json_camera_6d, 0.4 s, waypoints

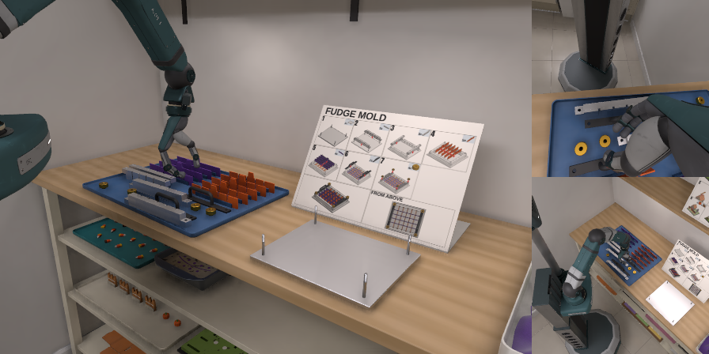R -199 -24 1092, 54 82 20, -84 54 8, 30, tips 16 27 123, 23 72 125, 6 73 124. Base. Camera 1309, 0 -95 -33
{"arm": {"position": [-0.199, -0.024, 1.092], "rotation": [0.046, 0.209, -0.977, -0.838, 0.540, 0.076], "gripper": 0.030, "thumb": [0.016, 0.027, 0.123], "index": [0.023, 0.072, 0.125], "middle": [0.006, 0.073, 0.124]}, "base": [0.000, 0.000, 0.000]}

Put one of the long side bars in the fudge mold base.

{"arm": {"position": [-0.263, -0.039, 1.137], "rotation": [0.470, 0.091, -0.878, -0.766, 0.537, -0.354], "gripper": 0.033, "thumb": [0.015, 0.024, 0.125], "index": [0.024, 0.071, 0.125], "middle": [0.006, 0.070, 0.125]}, "base": [0.000, 0.000, 0.000]}
